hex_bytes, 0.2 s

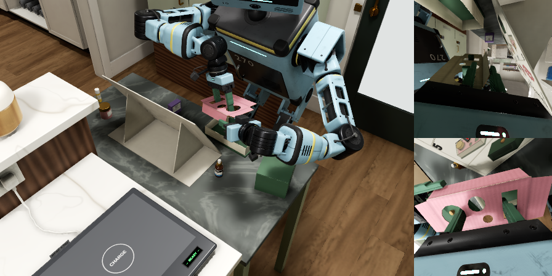R 61 842 1019, 19 92 -34, -46 39 80, 75. L 64 834 928, -46 37 81, -89 -17 -43, 29. Base. Camera 1022, 0 70 71, 100 0 0

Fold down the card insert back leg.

8008008008008008006798127B380881380767BBDA800800800
